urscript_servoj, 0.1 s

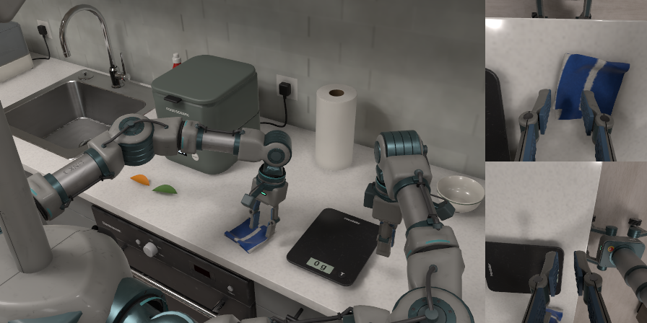R joints 117 64 -99 98 102 -101 -63, 470 -379 182, 0 0 -100, -99 -12 0, 19. L joints 101 -4 -106 59 113 -91 58, 507 -64 51, -19 10 -98, 5 99 10, 36. Torso joints 350. Base. Camera -233 -583 888, 65 49 -58, 56 -82 -7
servoj([2.0444, 1.1147, -1.7362, 1.7132, 1.7878, -1.7640, -1.0913]) # right
rq_move(206) # right
servoj([1.7668, -0.0765, -1.8470, 1.0326, 1.9695, -1.5887, 1.0161]) # left
rq_move(160) # left
set_torso([0.350])
set_base([0.000, 0.000, 0.0000])

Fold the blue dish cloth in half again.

servoj([2.0436, 1.1145, -1.7364, 1.7116, 1.7881, -1.7636, -1.0939]) # right
servoj([1.7581, -0.1114, -1.8629, 1.0015, 1.9503, -1.6111, 0.9799]) # left
rq_move(174) # left
